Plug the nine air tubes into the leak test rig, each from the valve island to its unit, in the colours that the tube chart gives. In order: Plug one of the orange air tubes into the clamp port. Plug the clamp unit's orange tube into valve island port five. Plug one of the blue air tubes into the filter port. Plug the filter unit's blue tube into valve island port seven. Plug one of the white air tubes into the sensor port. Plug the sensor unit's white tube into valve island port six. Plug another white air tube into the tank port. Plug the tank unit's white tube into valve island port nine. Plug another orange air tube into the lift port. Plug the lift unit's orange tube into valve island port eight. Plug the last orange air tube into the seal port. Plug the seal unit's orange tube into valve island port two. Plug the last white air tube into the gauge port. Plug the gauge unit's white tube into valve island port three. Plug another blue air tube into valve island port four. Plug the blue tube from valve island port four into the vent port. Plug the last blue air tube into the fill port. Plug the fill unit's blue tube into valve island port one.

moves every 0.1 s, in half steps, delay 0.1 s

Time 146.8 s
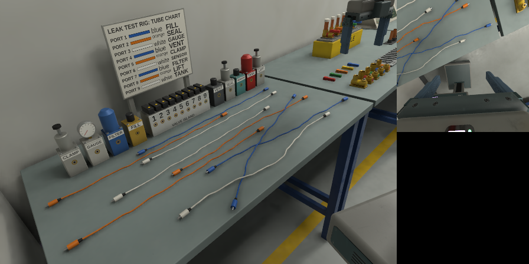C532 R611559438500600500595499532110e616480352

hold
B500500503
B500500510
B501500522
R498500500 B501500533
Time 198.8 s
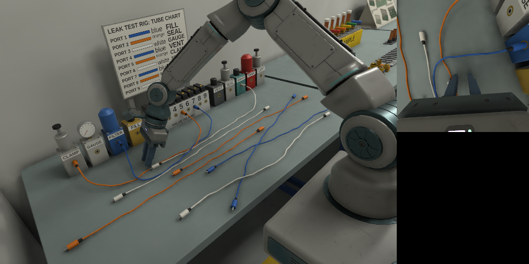C532 R443622412462591481452499588023e536519417

R500448500
R500458500
R500472500
R500486500
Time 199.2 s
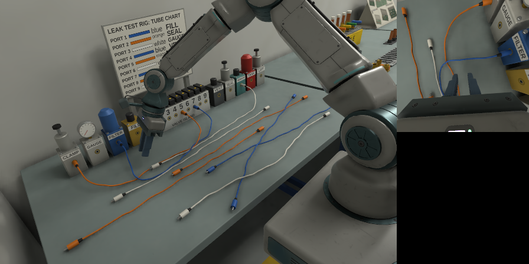C532 R443613412462591481452499588023e539515416

R500496502
hold
R500500500
hold
R507502498500494500500
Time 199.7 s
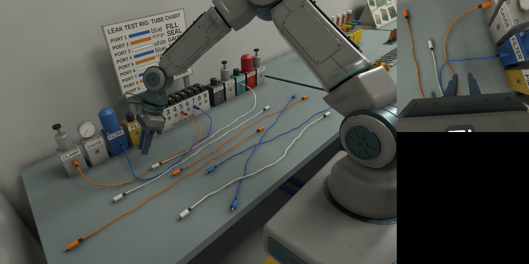C532 R443612413462591481452499588023e540514416

R512508495500488500500
R521514491500480500500
R526518488500474500500
R528520486500472500500
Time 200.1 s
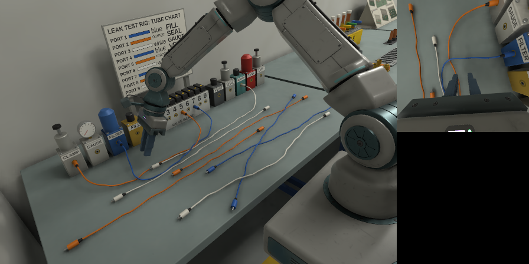C532 R445613411464591478445499583023e541515418

R526518488500474500500
R517512490500480500500
R512508495500488500500
hold
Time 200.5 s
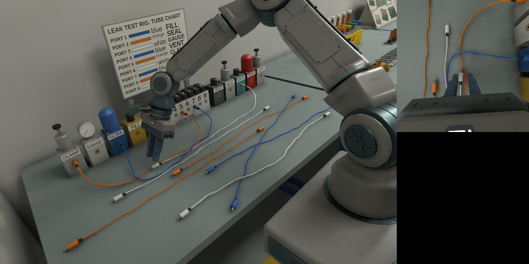C532 R450617409469591472430499572023e543519422

hold
hold
R490502483498500500477
R479506468
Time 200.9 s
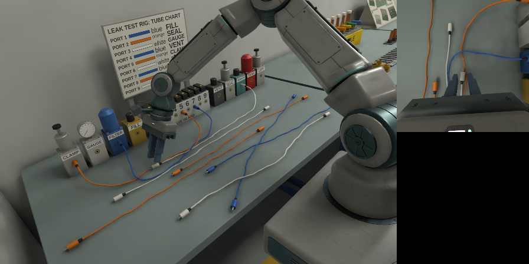C532 R451618408470591471429499570023e544519422

R473508460
R474508465
R484514480
R497522495
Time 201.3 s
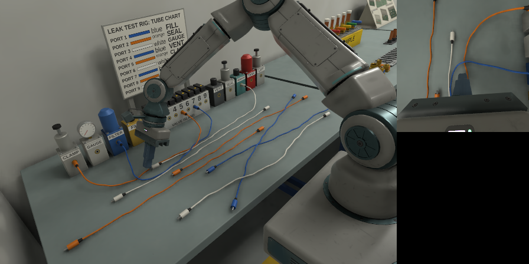C532 R446619401470591470428500570000e538520420

R502522500
R502518500
R500512500
R500506500500500500523
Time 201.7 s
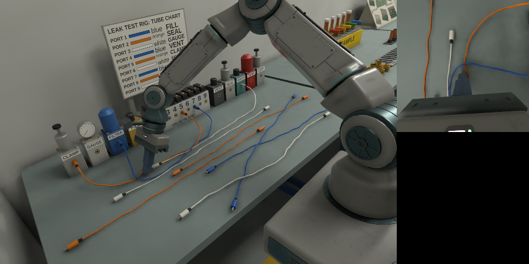C532 R445624400470591470429500570000e536522420

hold
hold
hold
R500500502
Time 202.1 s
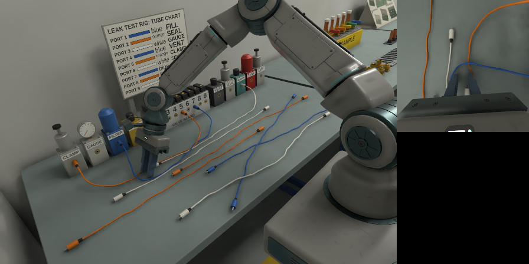C532 R445624400470591470429500570023e536523421

R498500508
R499500512
R508500518
R521500526
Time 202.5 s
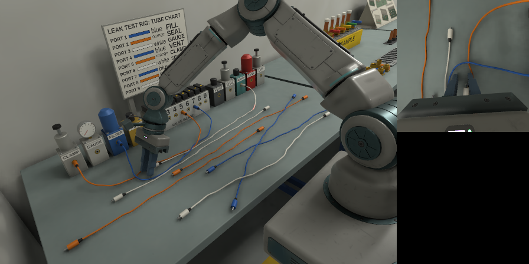C532 R445624402470591470429500570023e536523421

R530500530
R531500532
R520500521
hold
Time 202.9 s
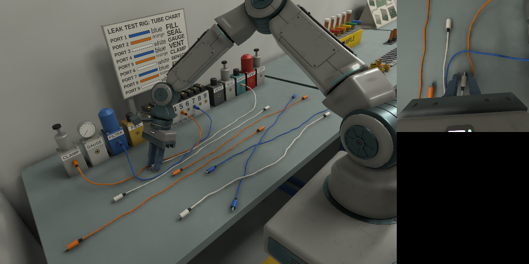C532 R450624408470590470429499570023e541523424

hold
hold
R500500498
hold
R500500502
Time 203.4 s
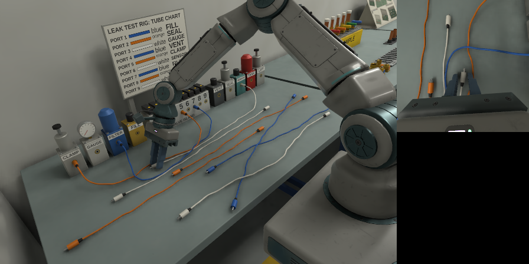C532 R451624408470591470429500570023e542523424

R500500502500498500477
R500500502
hold
hold
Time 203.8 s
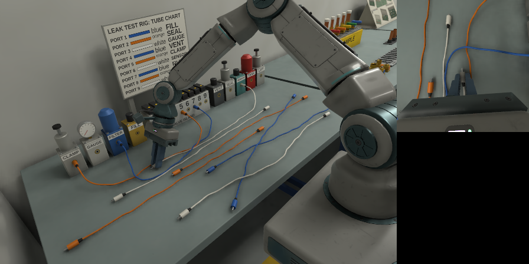C532 R451624409470591470428500569012e542523424

R501488502
R504466509
R511442523500506500500
R520422538500512500500
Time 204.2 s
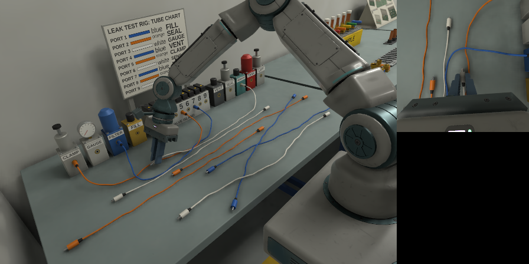C532 R452619410470591470428499570012e543522424

R529430550500524500500
R537460558500540500500
R540488563500548500500
R542500566500550500500
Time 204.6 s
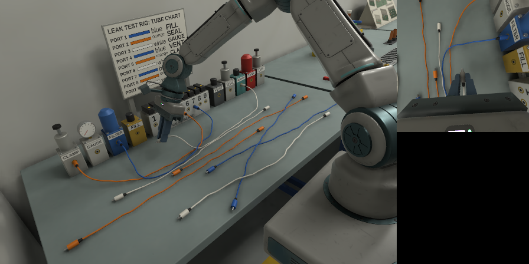C532 R459608421464591478446499584012e553512420

R542502564500552500500
R542502564500552500500
R542504564500550500500
R542504564500550500500
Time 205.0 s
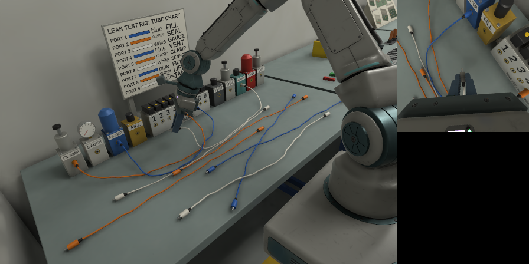C532 R468608435458590493482499598012e560505416

R542504564500552500500
R543502562500552498500
R542502564500550498500
R542504564500550500500
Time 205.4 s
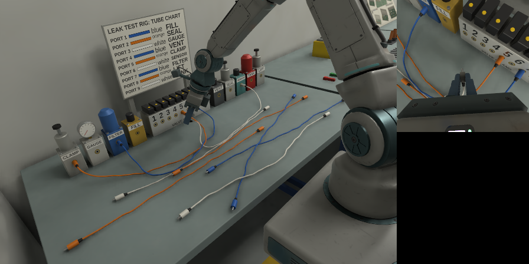C532 R478609449458590509521500598012e560500410

R540504563500550500500
R534506562500550498500
R520510560502550499500
R500516560502550499500
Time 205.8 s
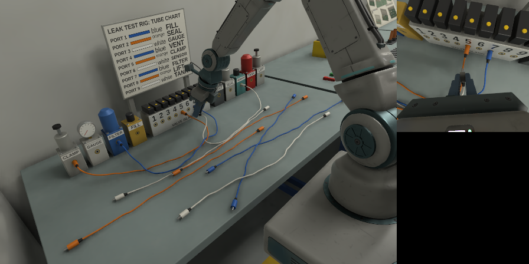C532 R486610463464590524556500583012e556498406

R485520554500542498500
R473516543500528500500
R478510530502514500500
hold
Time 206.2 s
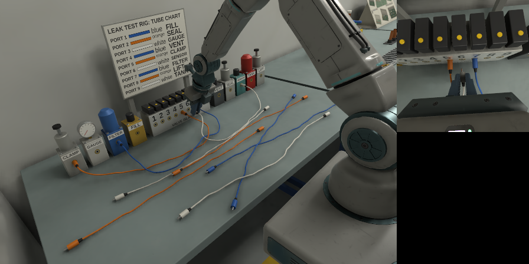C532 R482613473472590533576500565012e543502404

R498500501
R500500500500500500500
hold
R497500505500502500500
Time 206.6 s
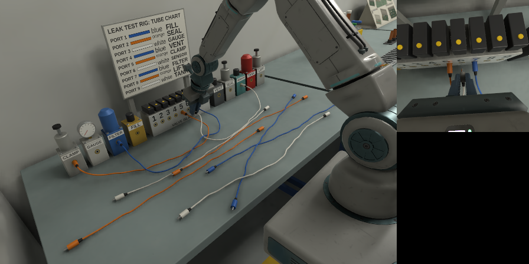C532 R482614474472590534577500564012e541503404

R491498512502502500500
R486498517501502502500
R483500519
R485500519
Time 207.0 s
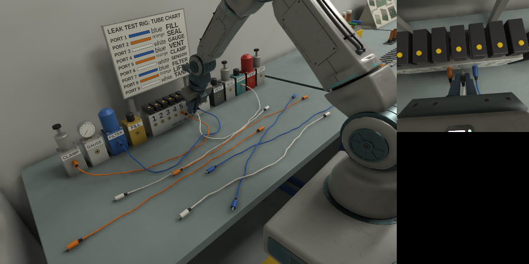C532 R479613477472590535578500563012e539505405

R482498522
hold
R494500507
R500500498
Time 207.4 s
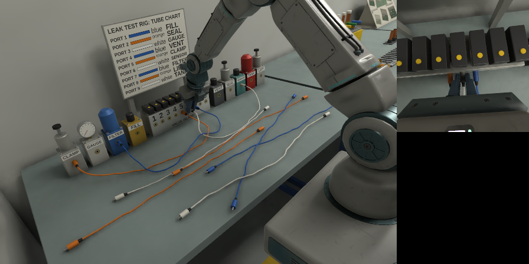C532 R478613479473590533578500563012e538507407

R502500499
hold
hold
R500500498500500498511
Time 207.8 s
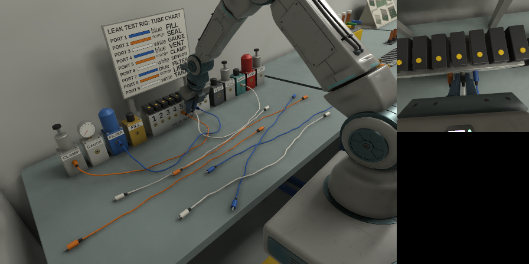C532 R478613479472589535578500563012e539506406

hold
hold
hold
R508490494500502502500
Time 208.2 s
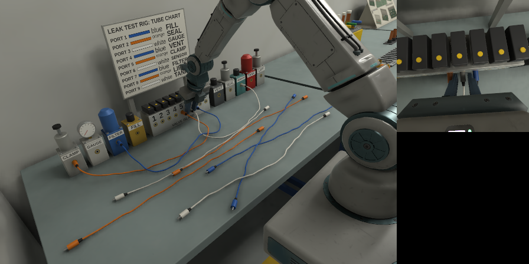C532 R478613479473590535578499563023e538506406

R520472484500504502500
R543462484500514500500
R568470492500532498500
R580482501500546500500
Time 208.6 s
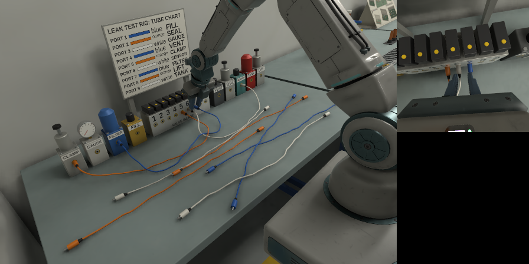C532 R485608476475589537583500556023e541502402

R582490510498552500500
R583494514498552500500
R583496514500552498500
R583494514500552498500
